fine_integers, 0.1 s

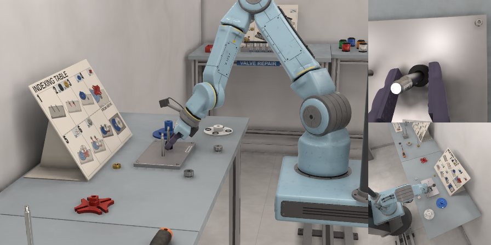R 529 2 830, 63 11 -77, 18 -98 0, 34. Base. Camera 82 1655 1387, 23 -93 -28, -97 -23 -2
52924,206,83020,-28913,-2579,-10435,3363,0,0,0

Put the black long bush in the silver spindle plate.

53043,102,83120,-28918,-2584,-10431,3363,2,12,0
